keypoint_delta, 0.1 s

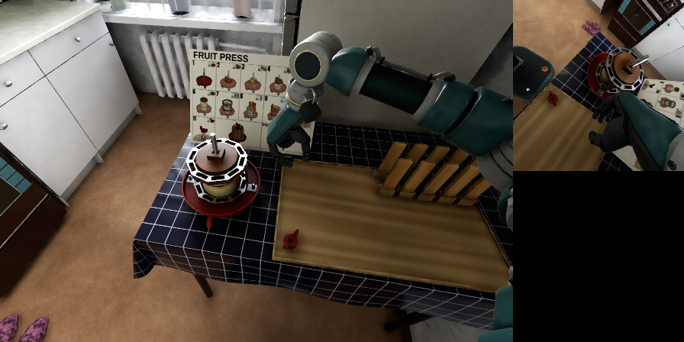R 91 404 383, 45 89 -7, -88 46 13, 22, tips 15 28 124, 23 66 125, 6 66 125, -10 40 66, -21 39 59. Base. Camera 596, 0 76 65, 100 0 0

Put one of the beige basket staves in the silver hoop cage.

R564497516477511467473508492t500500500i500500501m500500500r500500500l500500500 B500500500
